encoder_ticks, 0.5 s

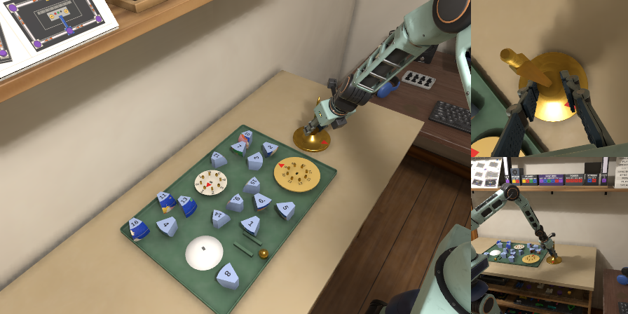R joints 46 51 9 100 27 0 -40, 537 -387 54, 44 -25 -87, -49 -87 0, 38. Torso joints 430. Base. Camera 198 425 791, 45 -53 -72, -78 -63 -3
2574,2629,2147,3190,2357,2043,1589,38,430,0,0,2048

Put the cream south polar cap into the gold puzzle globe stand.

2574,2629,2146,3189,2357,2043,1589,65,430,0,0,2048
